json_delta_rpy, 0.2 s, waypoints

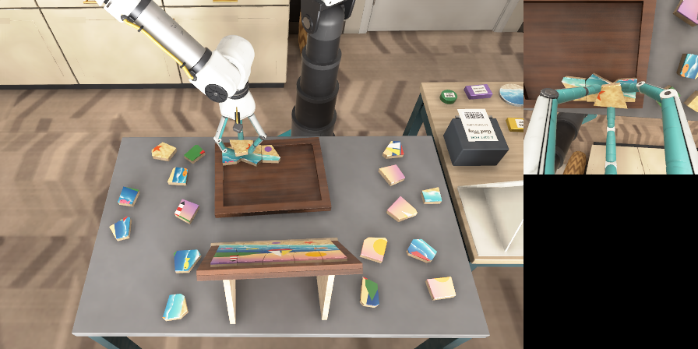R 167 -392 886, 0 1 -100, -85 -52 0, 39, tips 0 -25 199, 23 14 199, -22 13 199. Base. Camera 766 -687 1734, -48 29 -83, 53 85 -2

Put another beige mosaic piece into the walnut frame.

{"arm": {"position": {"x": 39.3, "y": 81.6, "z": -10.0}, "rotation": {"roll": -0.1, "pitch": 0.0, "yaw": 4.7}, "grip": 0.14, "thumb": {"thumb_x": 0.0, "thumb_y": 8.6, "thumb_z": -2.2}, "index": {"index_x": -13.2, "index_y": -8.6, "index_z": -4.0}, "middle": {"middle_x": 11.6, "middle_y": -7.5, "middle_z": -3.5}}, "base": {"forward": -0.1, "left": 0.3, "turn_left": 0.0}}
